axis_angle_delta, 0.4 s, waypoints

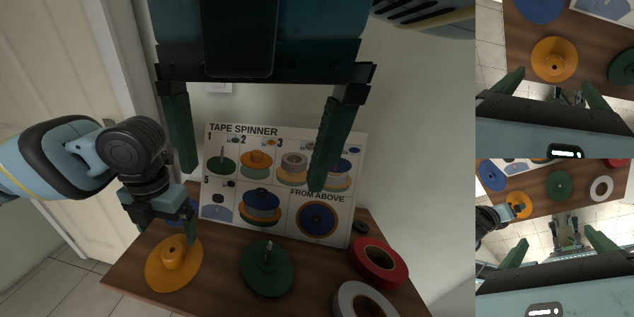R 363 40 333, 0 0 -100, 0 -100 0, 110. L 416 221 107, 0 0 -100, 0 -100 0, 110. Base. Head 13 30. Camera 238 21 414, 84 20 -50, 23 -97 0

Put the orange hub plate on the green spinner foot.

right position: 0.3 -2.2 -2.4
left position: -0.2 0.1 -2.1; gripper: 7.6
base: 0.0 0.0 0.0
